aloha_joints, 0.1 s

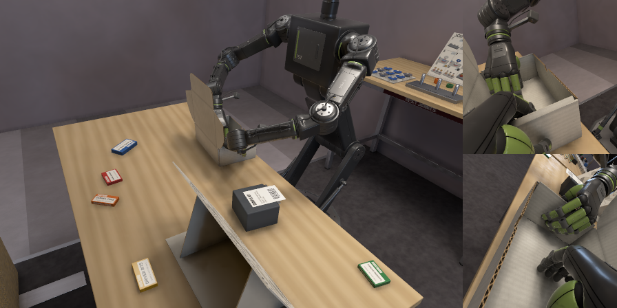R joints 48 40 -72 93 77 -48 -34, 443 -88 17, 3 0 -100, 25 97 1, 71, tips 15 4 125, 21 89 126, 4 90 125, -13 90 122, -28 91 108. L joints 57 23 -73 54 116 -80 -71, 437 76 37, -42 -12 -90, 9 98 -18, 10, tips 17 -39 122, 22 -64 125, 4 -64 124, -12 -63 121, -28 -63 109. Torso joints 474. Base. Camera 1045 998 729, -44 -72 -53, -87 50 3
[0.988, 0.399, -1.270, 0.947, 2.032, -1.403, -1.245, 0.10, 0.017, -0.039, 0.122, 0.022, -0.064, 0.125, 0.004, -0.064, 0.124, -0.012, -0.063, 0.121, -0.028, -0.063, 0.109, 0.840, 0.691, -1.263, 1.625, 1.343, -0.831, -0.591, 0.74, 0.015, 0.004, 0.125, 0.021, 0.089, 0.126, 0.004, 0.090, 0.125, -0.013, 0.090, 0.122, -0.028, 0.091, 0.108, 0.474, 0.000, 0.000, 0.000]

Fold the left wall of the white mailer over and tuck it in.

[0.958, 0.374, -1.270, 0.875, 2.039, -1.408, -1.270, 0.00, 0.016, -0.050, 0.118, 0.021, -0.058, 0.123, 0.004, -0.063, 0.123, -0.012, -0.062, 0.121, -0.027, -0.063, 0.109, 0.814, 0.688, -1.269, 1.591, 1.365, -0.807, -0.643, 0.75, 0.013, 0.005, 0.125, 0.021, 0.090, 0.125, 0.004, 0.092, 0.126, -0.012, 0.089, 0.121, -0.028, 0.091, 0.108, 0.473, 0.000, 0.000, 0.000]
